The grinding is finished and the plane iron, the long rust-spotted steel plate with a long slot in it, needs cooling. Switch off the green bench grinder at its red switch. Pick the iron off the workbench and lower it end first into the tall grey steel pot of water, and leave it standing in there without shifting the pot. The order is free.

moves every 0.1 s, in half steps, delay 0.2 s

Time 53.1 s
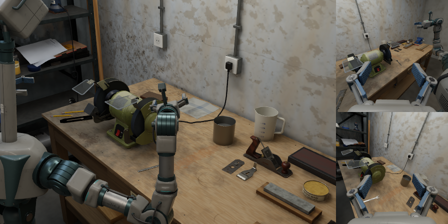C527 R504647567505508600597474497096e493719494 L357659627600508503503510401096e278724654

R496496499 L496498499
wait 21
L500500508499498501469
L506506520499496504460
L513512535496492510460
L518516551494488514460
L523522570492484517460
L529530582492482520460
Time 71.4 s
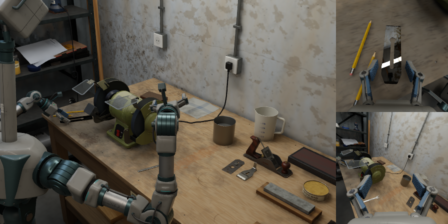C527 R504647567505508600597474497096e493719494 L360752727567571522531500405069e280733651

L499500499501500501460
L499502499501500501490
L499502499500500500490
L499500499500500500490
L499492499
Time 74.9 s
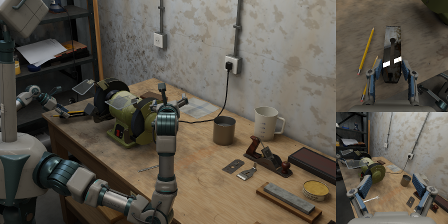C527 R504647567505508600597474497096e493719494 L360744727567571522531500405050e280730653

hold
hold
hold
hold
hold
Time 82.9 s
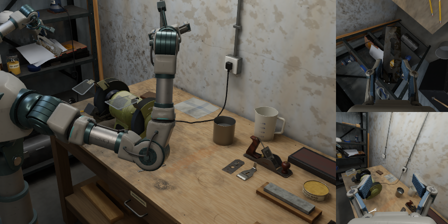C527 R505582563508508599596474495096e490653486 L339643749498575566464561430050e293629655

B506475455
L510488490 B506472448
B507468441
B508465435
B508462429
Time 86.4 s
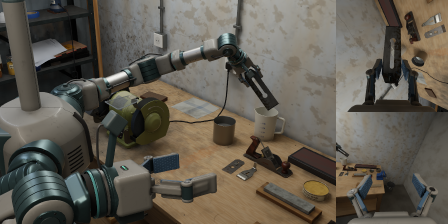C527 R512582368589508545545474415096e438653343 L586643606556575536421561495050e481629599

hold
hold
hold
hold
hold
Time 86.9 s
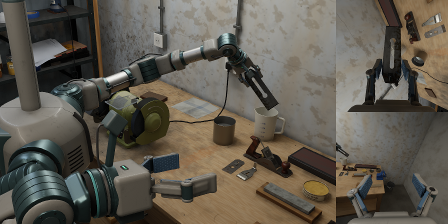C527 R512582368589508545545474415096e438653343 L586643606556575536421561495050e481629599

hold
hold
hold
hold
hold
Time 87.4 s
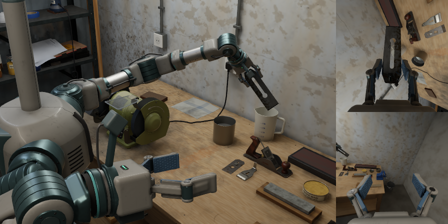C527 R512582368589508545545474415096e438653343 L586643606556575536421561495050e481629599

hold
hold
hold
hold
hold
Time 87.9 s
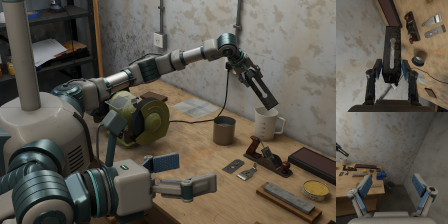C527 R512582368589508545545474415096e438653343 L586643606556575536421561495050e481629599

hold
hold
hold
hold
hold
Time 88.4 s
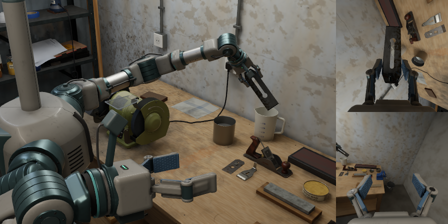C527 R512582368589508545545474415096e438653343 L586643606556575536421561495050e481629599

hold
hold
hold
hold
hold
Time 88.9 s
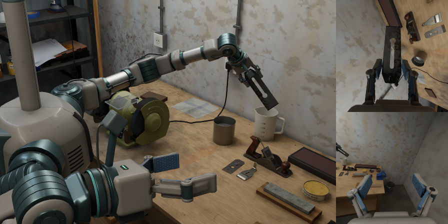C527 R512582368589508545545474415096e438653343 L586643606556575536421561495050e481629599

hold
hold
hold
hold
hold
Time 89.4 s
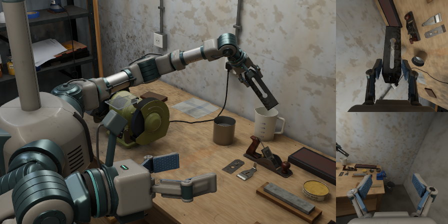C527 R512582368589508545545474415096e438653343 L586643606556575536421561495050e481629599

hold
hold
hold
hold
hold
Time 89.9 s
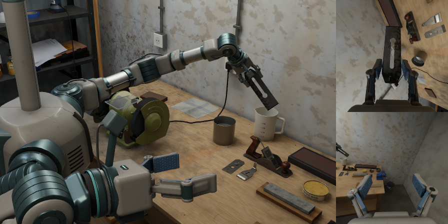C527 R512582368589508545545474415096e438653343 L586643606556575536421561495050e481629599

hold
hold
hold
hold
hold
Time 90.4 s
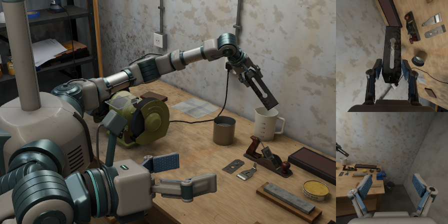C527 R512582368589508545545474415096e438653343 L586643606556575536421561495050e481629599

hold
hold
hold
hold
hold
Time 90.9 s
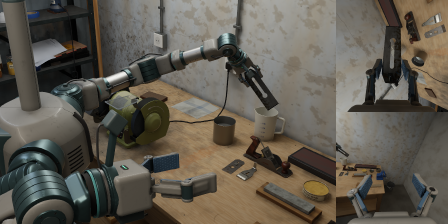C527 R512582368589508545545474415096e438653343 L586643606556575536421561495050e481629599

hold
hold
hold
hold
hold
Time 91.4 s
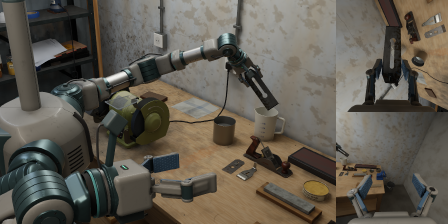C527 R512582368589508545545474415096e438653343 L586643606556575536421561495050e481629599

hold
hold
hold
hold
hold
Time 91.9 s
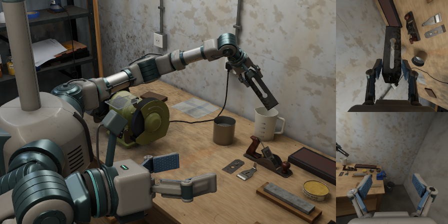C527 R512582368589508545545474415096e438653343 L586643606556575536421561495050e481629599

hold
hold
hold
hold
hold
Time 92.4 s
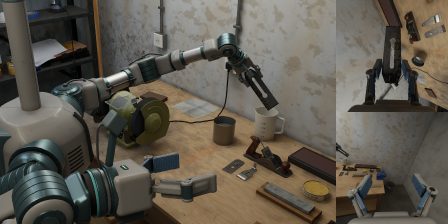C527 R512582368589508545545474415096e438653343 L586643606556575536421561495050e481629599

hold
hold
hold
hold
hold
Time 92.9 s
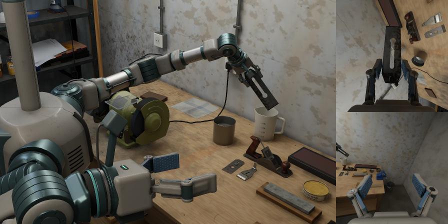C527 R512582368589508545545474415096e438653343 L586643606556575536421561495050e481629599

hold
hold
hold
hold
hold
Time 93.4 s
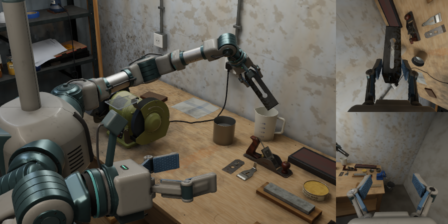C527 R512582368589508545545474415096e438653343 L586643606556575536421561495050e481629599

hold
hold
hold
hold
hold
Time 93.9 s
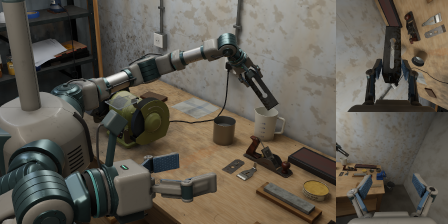C527 R512582368589508545545474415096e438653343 L586643606556575536421561495050e481629599

hold
hold
hold
hold
hold
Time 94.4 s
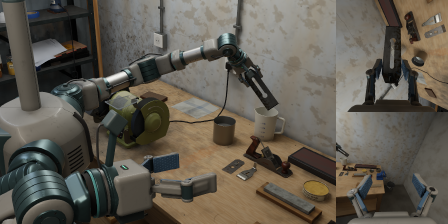C527 R512582368589508545545474415096e438653343 L586643606556575536421561495050e481629599

hold
hold
hold
hold
hold
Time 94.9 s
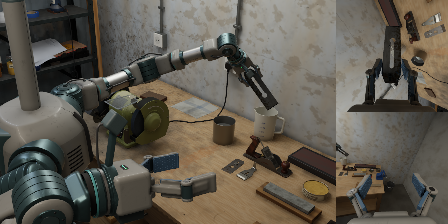C527 R512582368589508545545474415096e438653343 L586643606556575536421561495050e481629599

hold
hold
hold
L494500509501500501500
L492504517504502504500
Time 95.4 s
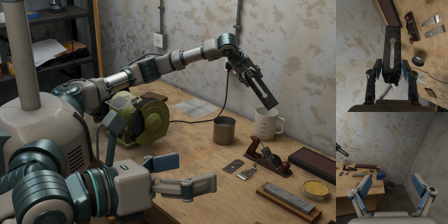C527 R512582368589508545545474415096e438653343 L586643606556575536421561495050e481629599

L488512527509504506500
L485518538510506507500
L481526554514508511500
L477532564517510514500
L474538575520510517500
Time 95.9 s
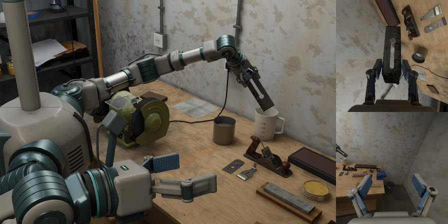C527 R512582368589508545545474415096e438653343 L583647614552575540417555504050e479631602

L474540581524510518500
L473540582524512518500
L473540579523512520500
L471540581523510520500
L471540578524512518500
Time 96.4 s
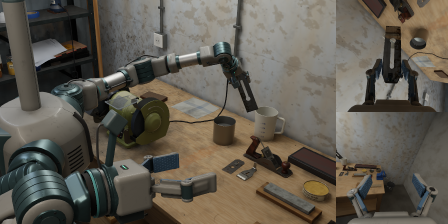C527 R512582368589508545545474415096e438653343 L578658634545574550411539522050e474634606

L471540578524512518500
L473538577524512518500
L475540571523510517500
L478542562520510517500
L481542551517508514500
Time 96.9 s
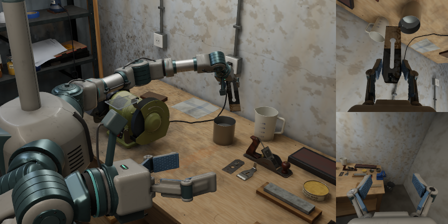C527 R512582368589508545545474415096e438653343 L571671657537569562409514539050e471638609

L483538540513506510500
L488532527510504507500
L490524516507502504500
L494518506
L496512501
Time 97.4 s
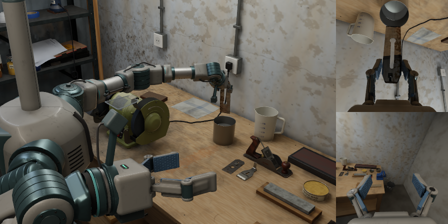C527 R512582368589508545545474415096e438653343 L567681667535565568411501545050e471642608

hold
L497498497500502500500
hold
hold
hold
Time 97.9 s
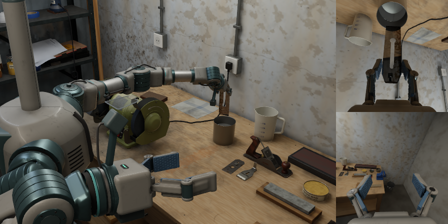C527 R512582368589508545545474415096e438653343 L567684668535565568411500546050e471643608

hold
L496494496
hold
hold
hold
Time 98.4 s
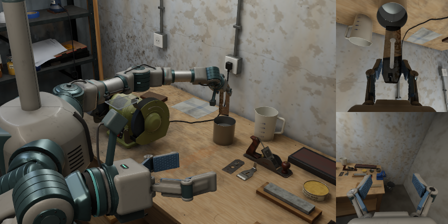C527 R512582368589508545545474415096e438653343 L567684667535565568411500546050e471642609

hold
hold
hold
hold
hold
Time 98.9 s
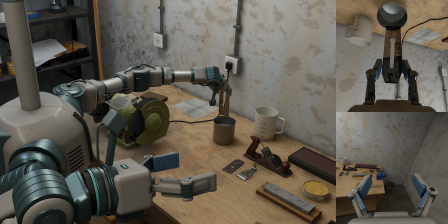C527 R512582368589508545545474415096e438653343 L567684667535565568411500546050e471642609

hold
hold
hold
hold
hold
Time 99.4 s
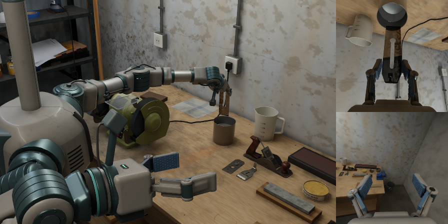C527 R512582368589508545545474415096e438653343 L567684667535565568411500546050e471642609

hold
hold
hold
hold
hold
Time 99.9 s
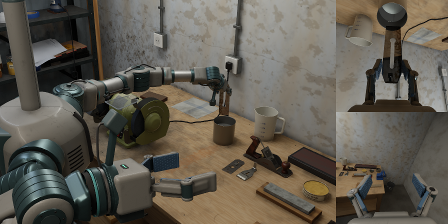C527 R512582368589508545545474415096e438653343 L567684667535565568411500546050e471642609

hold
hold
hold
hold
hold
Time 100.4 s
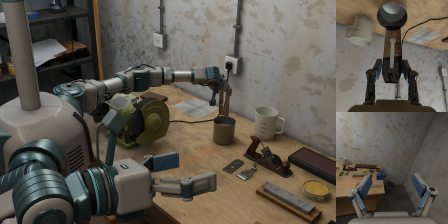C527 R512582368589508545545474415096e438653343 L567684667535565568411500546050e471642609

hold
hold
hold
hold
hold
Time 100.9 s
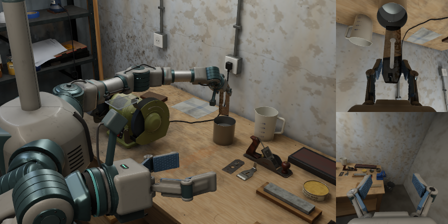C527 R512582368589508545545474415096e438653343 L567684667535565568411500546050e471642609

hold
hold
hold
hold
hold
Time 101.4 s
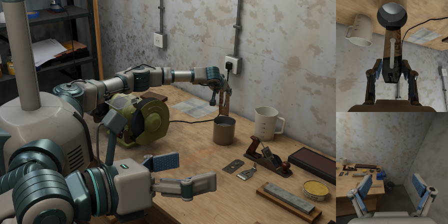C527 R512582368589508545545474415096e438653343 L567684667535565568411500546050e471642609

hold
hold
hold
hold
hold
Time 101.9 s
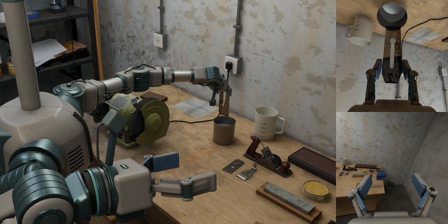C527 R512582368589508545545474415096e438653343 L567684667535565568411500546050e471642609

hold
hold
hold
hold
L497502497
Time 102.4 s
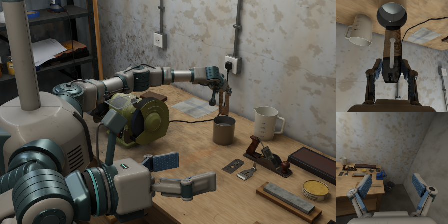C527 R512582368589508545545474415096e438653343 L567684667535565568411500546050e471642609

L496510496
L494524494
L494536494
L496546493
L494552492501500499500
